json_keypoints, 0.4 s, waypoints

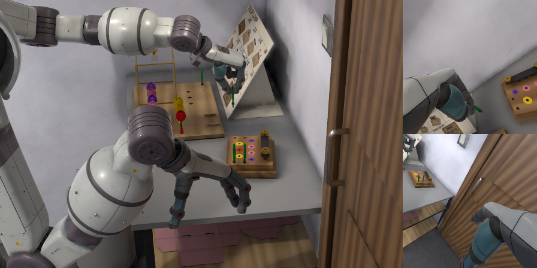R 418 -406 257, 0 0 -100, 100 0 0, 119, tips 21 -13 152, 30 130 154, 6 130 155. L 821 256 164, 17 14 -98, -97 22 -14, 0, tips 21 -46 153, 25 -67 155, 9 -55 79. Base. Camera -42 -1424 1068, 36 80 -49, 90 -42 -3
{"right": {"points": [418.6, -406.2, 377.2, 349.0, -406.3, 257.3, 488.0, -406.3, 257.2], "thumb": [21.3, -13.5, 151.9], "index": [30.0, 129.6, 153.6], "middle": [5.7, 130.2, 154.5]}, "left": {"points": [801.0, 239.6, 281.5, 811.5, 258.3, 163.0, 830.9, 253.9, 165.7], "thumb": [21.2, -46.4, 152.9], "index": [24.7, -66.9, 154.9], "middle": [8.9, -55.3, 78.7]}, "base": [0.0, 0.0, 0.000]}

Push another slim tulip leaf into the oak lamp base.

{"right": {"points": [418.5, -406.3, 377.4, 348.9, -406.4, 257.5, 487.9, -406.3, 257.4]}, "left": {"points": [787.7, 152.8, 261.4, 798.9, 170.8, 142.9, 818.0, 165.9, 145.6], "thumb": [23.3, -57.9, 149.1], "index": [26.2, -55.4, 150.7], "middle": [8.9, -55.3, 78.6]}, "base": [0.0, 0.2, 0.000]}
